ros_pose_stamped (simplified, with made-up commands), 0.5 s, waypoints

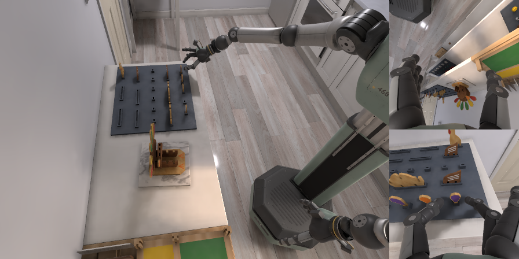R 348 -866 86, 75 -35 -56, -43 -91 0, 41, tips 0 -30 145, 23 102 129, 0 29 146, -23 103 129. L 504 83 184, 10 -41 -91, 97 24 0, 126, tips 0 76 145, 23 -74 147, 0 -74 147, -23 -74 147. Base. Camera 909 57 954, -34 -48 -81, -85 53 4
right_pose: {position: {x: 0.3480, y: -0.8658, z: 0.0861}, orientation: {x: 0.861, y: -0.192, z: 0.459, w: 0.102}}
right_gripper: {position: 0.0413}
right_thumb: {thumb_x: 0.0000, thumb_y: -0.0303, thumb_z: 0.1450}
right_index: {index_x: 0.0230, index_y: 0.1020, index_z: 0.1293}
right_middle: {middle_x: 0.0000, middle_y: 0.0287, middle_z: 0.1465}
right_ring: {ring_x: -0.0230, ring_y: 0.1026, ring_z: 0.1291}
left_pose: {position: {x: 0.5042, y: 0.0833, z: 0.1840}, orientation: {x: 0.601, y: 0.769, z: -0.134, w: 0.171}}
left_gripper: {position: 0.1261}
left_thumb: {thumb_x: 0.0000, thumb_y: 0.0757, thumb_z: 0.1449}
left_index: {index_x: 0.0230, index_y: -0.0741, index_z: 0.1465}
left_middle: {middle_x: 0.0000, middle_y: -0.0741, middle_z: 0.1465}
left_ring: {ring_x: -0.0230, ring_y: -0.0741, ring_z: 0.1465}
base: {forward: 0.0000, left: 0.0000, turn_left: 0.000}

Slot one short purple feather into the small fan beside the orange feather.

right_pose: {position: {x: 0.3642, y: -0.8791, z: 0.0703}, orientation: {x: 0.838, y: -0.182, z: 0.502, w: 0.112}}
right_gripper: {position: 0.0415}
right_thumb: {thumb_x: 0.0000, thumb_y: -0.0305, thumb_z: 0.1449}
right_index: {index_x: 0.0230, index_y: 0.1023, index_z: 0.1291}
right_middle: {middle_x: 0.0000, middle_y: 0.0288, middle_z: 0.1464}
right_ring: {ring_x: -0.0230, ring_y: 0.1021, ring_z: 0.1292}
left_pose: {position: {x: 0.5035, y: 0.0834, z: 0.1844}, orientation: {x: 0.601, y: 0.769, z: -0.134, w: 0.171}}
base: {forward: 0.0000, left: -0.0001, turn_left: 0.000}
